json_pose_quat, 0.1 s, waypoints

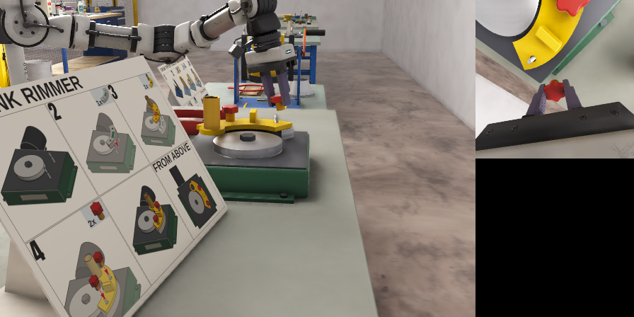R 872 -69 127, 22 -2 -97, -77 60 -19, 32. Base. Camera 929 -1251 369, -12 94 -31, 99 13 -1
{"arm": {"position": [0.872, -0.069, 0.127], "rotation": [0.097, -0.441, 0.890, -0.058], "gripper": 0.032}, "base": [0.000, 0.000, 0.000]}

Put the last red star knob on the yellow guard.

{"arm": {"position": [0.866, -0.100, 0.147], "rotation": [0.032, -0.654, 0.755, -0.030], "gripper": 0.000}, "base": [0.000, 0.000, -0.001]}
